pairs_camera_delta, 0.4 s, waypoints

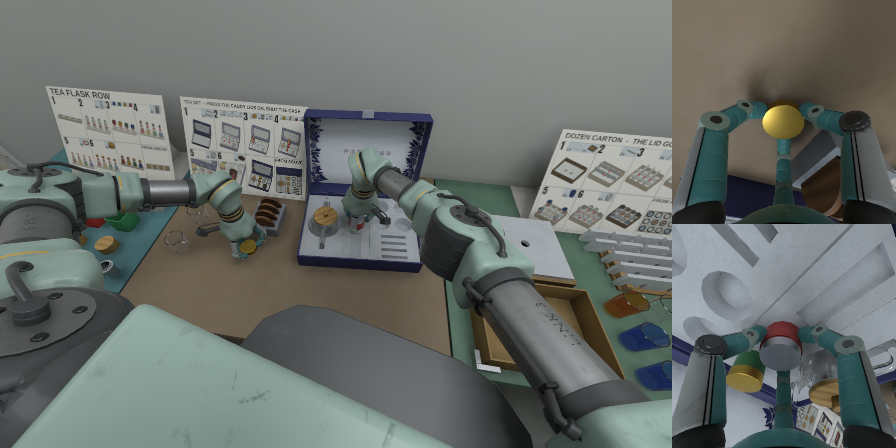R 62 -11 794, -3 49 87, -98 15 -12, 42, tips 0 -31 147, 23 13 146, -26 14 147. L -266 66 798, 0 61 79, -78 -50 38, 42, tips 0 28 146, 25 -15 146, -25 -15 146. Base. Head 22 52. Camera 690, 0 -61 -80

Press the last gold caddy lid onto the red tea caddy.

R: position x=+0 y=+0 z=+0 rotation rx=+0.0 ry=-0.1 rz=+0.1 grip=+7 thumb thumb_x=+0 thumb_y=-4 thumb_z=+0 index index_x=+3 index_y=+2 index_z=+0 middle middle_x=-4 middle_y=+2 middle_z=+0 | L: position x=+0 y=+0 z=+0 grip=-15 thumb thumb_x=+0 thumb_y=-12 thumb_z=-4 index index_x=-16 index_y=+8 index_z=-7 middle middle_x=+16 middle_y=+8 middle_z=-6 | base forward=+0 left=+0 turn_left=+0.0 | head pan=+0.1 tilt=+0.0
